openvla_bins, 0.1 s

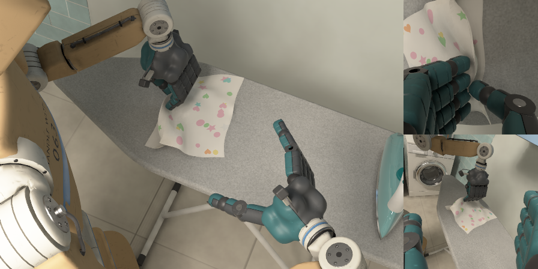R 106 74 1168, -50 -54 68, 76 -65 4, 156, tips 0 -96 181, 43 93 184, 14 93 184, -14 93 184, -43 93 184. L -77 -119 1563, 11 56 82, -91 -29 31, 0, tips 0 11 177, 43 -11 182, 14 -11 182, -14 -11 182, -43 -11 182. Camera 2240, 5 -51 -86

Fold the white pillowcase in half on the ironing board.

128 128 128 128 128 128 255 128 128 128 128 128 128 128 128 128 128 128 128 128 128 128 118 124 130 128 131 133 1 128 128 128 128 128 128 128 128 128 128 128 128 128 128 128
